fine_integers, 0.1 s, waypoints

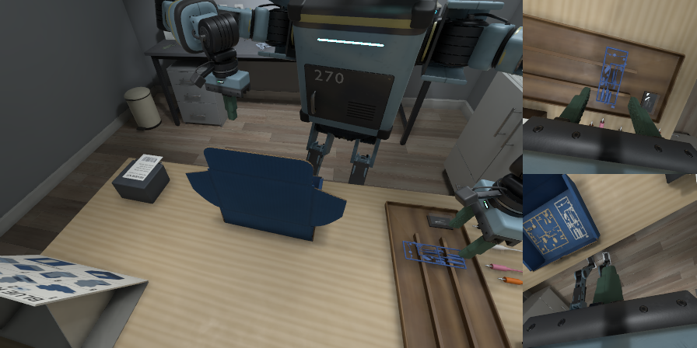R 377 -238 231, 0 0 -100, 0 -100 0, 0. L 436 361 106, 4 -15 -99, -97 -25 0, 63. Base. Camera 877 153 602, -61 -38 -70, -48 88 -7
37744,-23823,23065,-31413,19,32,0,43649,36059,10578,24062,-18600,1860,6343,0,0,0

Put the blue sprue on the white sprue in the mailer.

37784,-23858,23177,-31399,72,-71,39,43921,34576,6409,24066,-18599,1869,6343,-3,-42,0
